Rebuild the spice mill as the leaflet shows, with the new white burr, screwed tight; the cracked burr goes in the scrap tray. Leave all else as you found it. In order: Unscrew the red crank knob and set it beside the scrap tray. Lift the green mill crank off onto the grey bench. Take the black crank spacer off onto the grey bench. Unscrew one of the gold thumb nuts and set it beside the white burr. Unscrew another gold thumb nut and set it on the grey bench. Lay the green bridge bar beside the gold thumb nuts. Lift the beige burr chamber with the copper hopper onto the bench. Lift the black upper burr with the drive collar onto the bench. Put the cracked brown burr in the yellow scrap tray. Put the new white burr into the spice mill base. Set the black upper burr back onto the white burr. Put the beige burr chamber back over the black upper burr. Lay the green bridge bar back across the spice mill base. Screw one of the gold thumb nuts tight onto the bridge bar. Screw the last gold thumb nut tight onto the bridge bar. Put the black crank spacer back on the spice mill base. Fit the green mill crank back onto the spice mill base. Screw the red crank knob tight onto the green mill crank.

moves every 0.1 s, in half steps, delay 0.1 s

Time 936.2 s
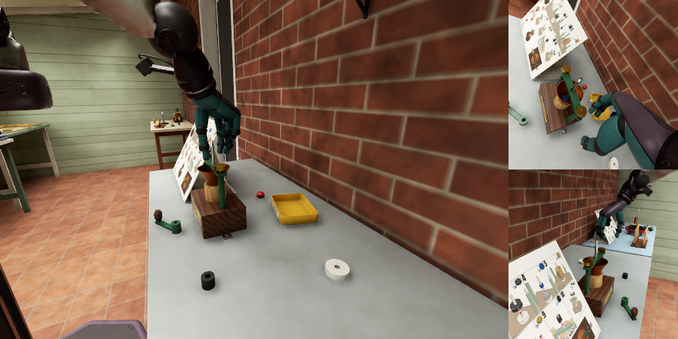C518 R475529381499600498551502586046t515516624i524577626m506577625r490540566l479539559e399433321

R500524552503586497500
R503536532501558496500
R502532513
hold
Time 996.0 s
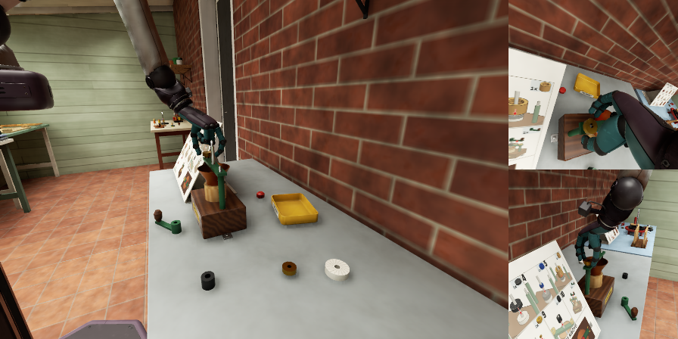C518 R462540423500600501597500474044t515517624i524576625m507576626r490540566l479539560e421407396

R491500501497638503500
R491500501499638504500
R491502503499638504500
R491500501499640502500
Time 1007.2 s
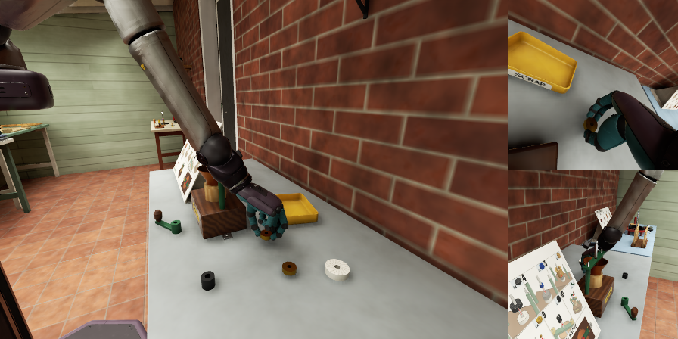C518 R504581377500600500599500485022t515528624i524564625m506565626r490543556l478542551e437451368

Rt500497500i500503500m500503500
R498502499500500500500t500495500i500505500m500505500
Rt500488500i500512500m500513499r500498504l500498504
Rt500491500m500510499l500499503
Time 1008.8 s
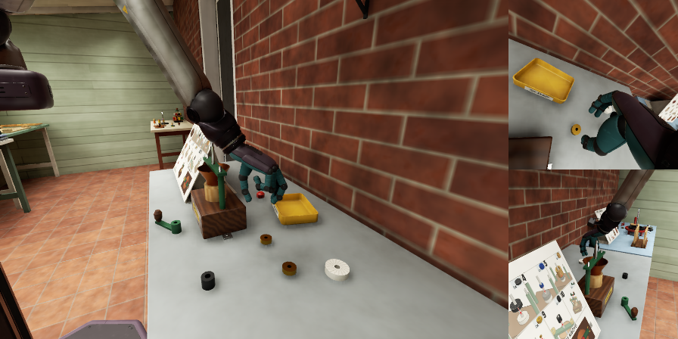C518 R500555380500600500600500497043t515519624i524576625m506576625r490540566l479539559e430427368

R444392545500466500500m500501500r500500501
R428410557502466501500
R411436569501466503500t500499500
R403462577501468503500
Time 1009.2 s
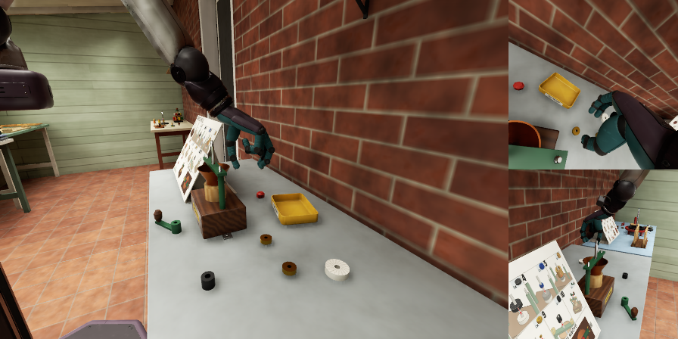C518 R492537387501600499599499515043t515518624i524576625m506576625r490540566l478539559e420411365

R399484582500470500500e472474483
R400498584500470500500e484490484
R415514572500476500500
R440534550502484501500
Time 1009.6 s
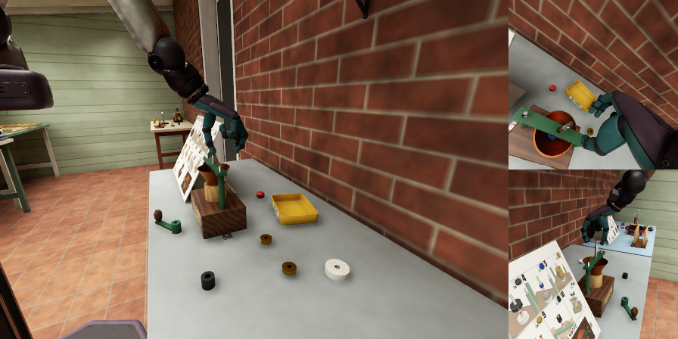C518 R476532400501600500595500532044t515518624i524576625m506576625r490540566l478539559e415405362

R466540527502490501500
R484530512
R493512502500498500500
hold
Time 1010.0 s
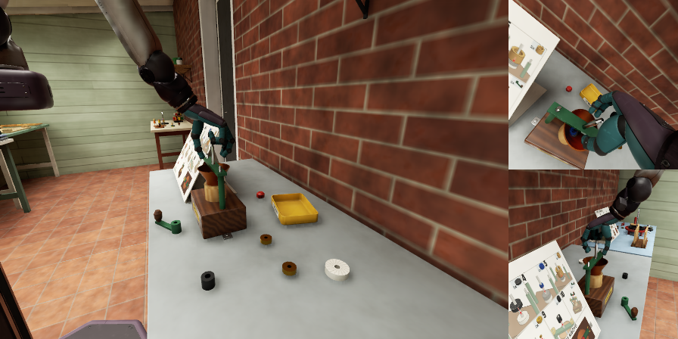C518 R468538407500600500592500540044t515518624i524576625m506576625r490540566l478539559e417409360

hold
hold
R500512500
R500524500
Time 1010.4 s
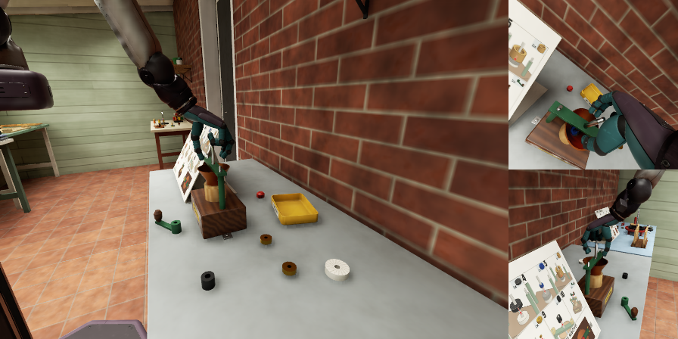C518 R468538407500600500592500540044t515518624i524576625m506576625r490540566l478539559e417409360

R498532499
R498530499t500506500i500495500m500494500
R498522499t500512500i500489500m500488500
R498512499i500489500m500488500
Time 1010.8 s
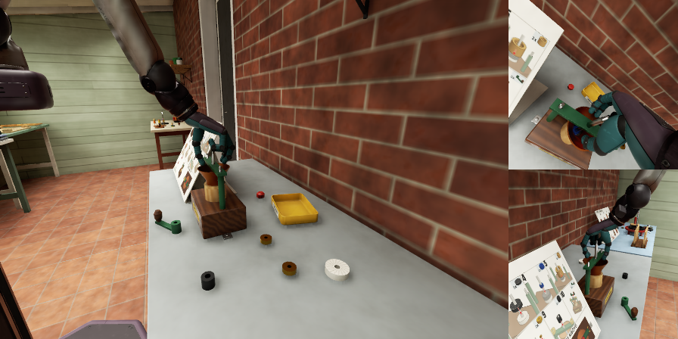C518 R468543407500600500592500540042t515518624i524575625m506575625r490540566l478539559e420413359

Rt500510500i500489500m500488500
Rt500510500i500490500m500495500
Rt500502499i499500500m500499499
Rt501509497i499499499m500497498r500500498l501501498
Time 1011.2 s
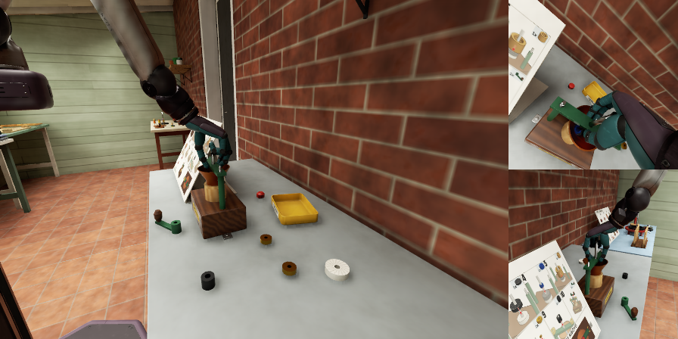C518 R469544407500600500592500540021t515528625i525564626m506564626r490540566l478539559e421415359

Rt501515494i498495497m500494496r500500497
R498500499m500493497l501501497
Rt501516495i499491497m499490496r500500497
R498496499i499491498m499490497r500500497l500500498
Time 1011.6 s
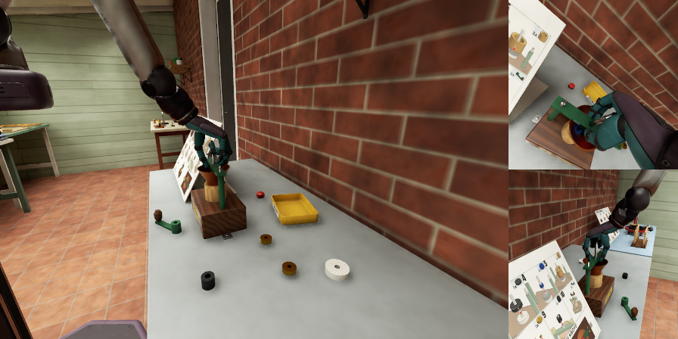C518 R468545407500600500592500540020t515530624i523564625m507564625r490540563l479540557e421415359

R498478499l500500498
R498456499m500491497r500500497l500500498
R498424499
R496402501r500501497l500501498
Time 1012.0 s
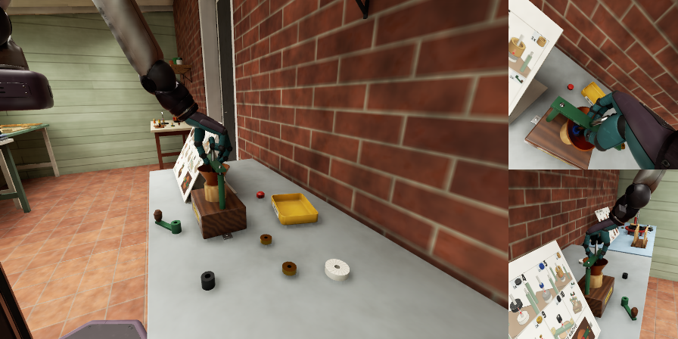C518 R469541407500600500592500540019t515530624i524564625m506564625r490540560l479540554e420413360

R496396501
R496408501
R496440501r500501498l500501498
hold
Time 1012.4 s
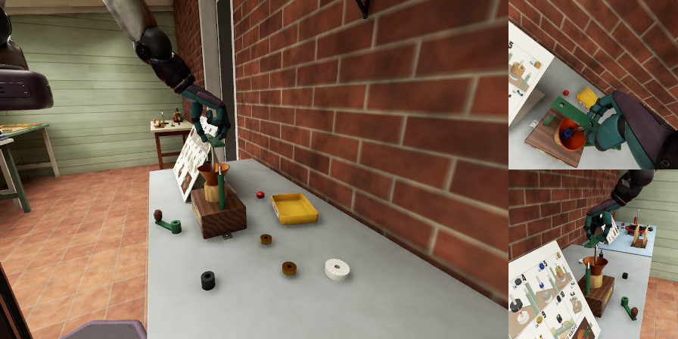C518 R468525407501600500592500540019t515530624i524564625m506564625r490541558l478541552e410399364

R498490499
hold
Rr500502499
hold
R516496495
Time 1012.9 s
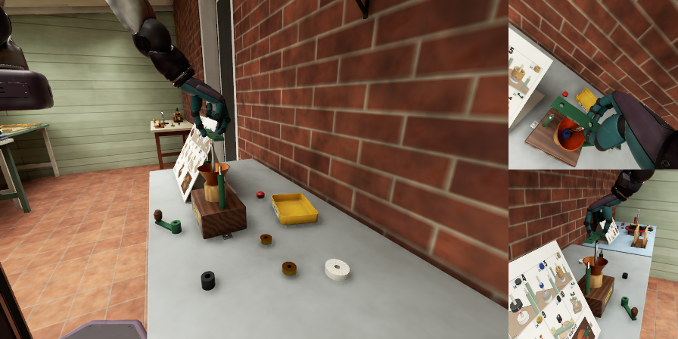C518 R468523407500600500592500540019t515530624i524564625m506564625r490543556l478542551e407396366

R548492488
R582496473
R605506457501500498500
R608530442
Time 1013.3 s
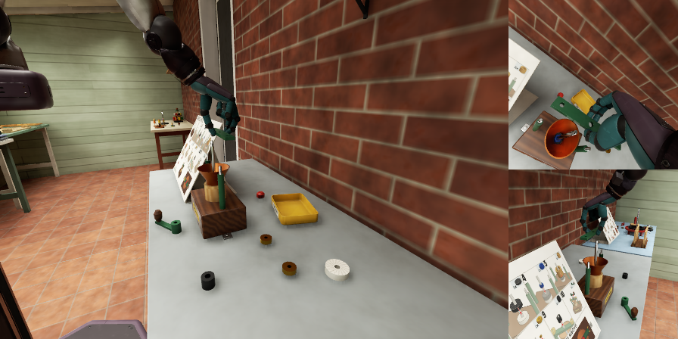C518 R477522404500600500592500540019t515530624i524564625m506564625r490543556l478542551e409397366

R598556428
R577582421501502498500
R557598417501502496500
R545606418
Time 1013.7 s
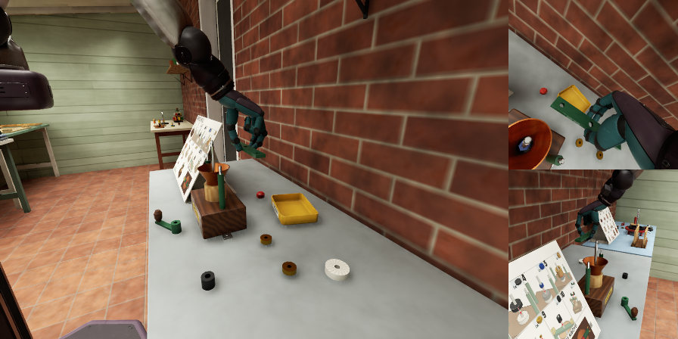C518 R493532393501600500592499540019t515530624i524564625m506564625r490543556l478542551e417409359

R540608418
R538608418
R538608418501500496500
R538610420
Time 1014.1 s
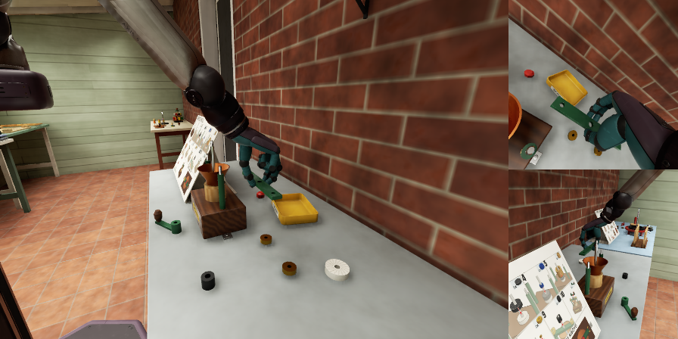C518 R501550379502600501592498539019t515530624i524564625m506564625r490543556l478542551e422429347

R537612421
R532610432
R522606450
R511592470
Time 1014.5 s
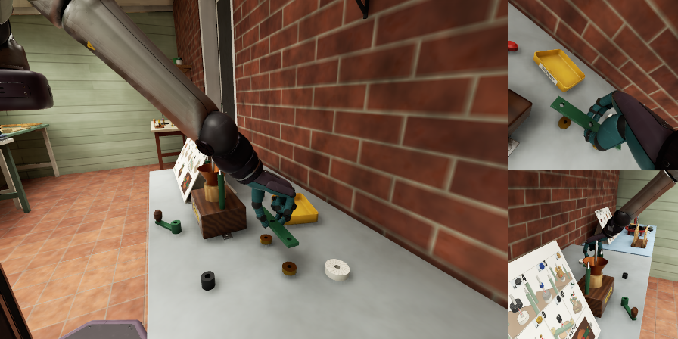C518 R507569367502600501592497539019t515530624i524564625m506564625r490543556l478542551e423452338

R504570489
R501544496t501508498i499496499m500495498
R500522500t499500500i500499500m500499500
R500508500t500498500i500502500m500502500
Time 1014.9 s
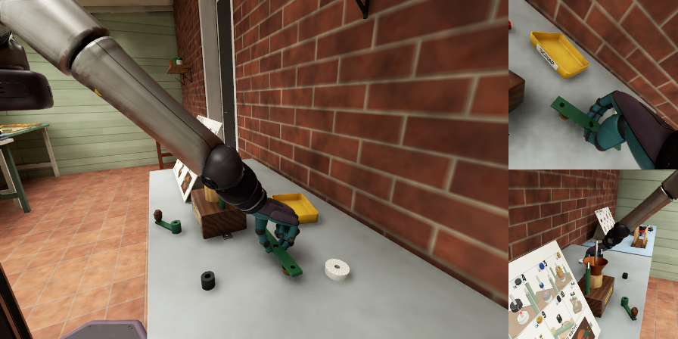C518 R509581364503600501592497539020t515529624i523564625m506564625r490543556l478542551e422467338

R497502501t500496500i500504500m500505500
Rt500490500i500512500m500512500r500499502l500499501
Rt500488500i500511500m500512500r500496504l501497503
Rt500493500m500508500r500499505l501498505
